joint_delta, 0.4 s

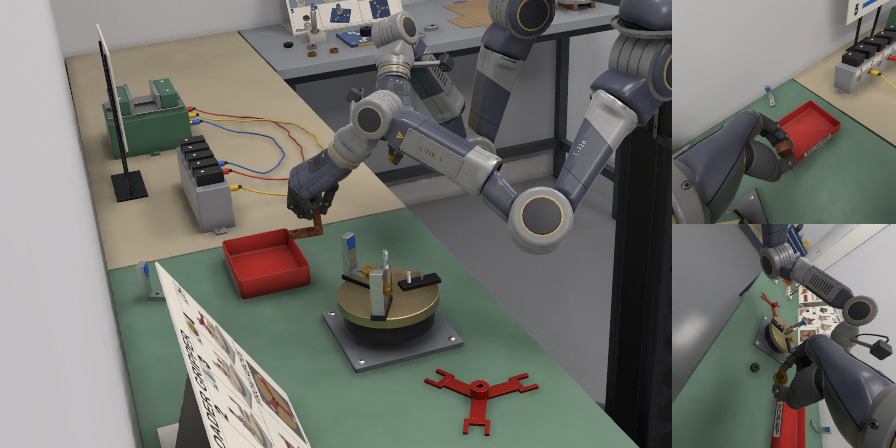R joints 3 26 0 122 49 -116 -54, 398 -92 1043, 28 9 -96, 15 98 14, 10, tips 15 29 124, 15 63 125, 7 45 62, -10 43 56, -22 42 51. L joints 12 52 -50 83 37 -75 38, 571 -34 996, -9 -32 -94, -97 24 1, 9, tips 15 -35 124, 23 -59 125, 6 -58 125, -10 -42 56, -22 -41 51. Torso joints 622. Base. Camera 921 1373 1673, -24 -87 -44, -95 30 -8

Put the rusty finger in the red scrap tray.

R500501500501501499502490t500510497i501491498m500500500r500499500l501499501 L373583523250560627410491t502481493i499509497m500511495r500500500l501501501
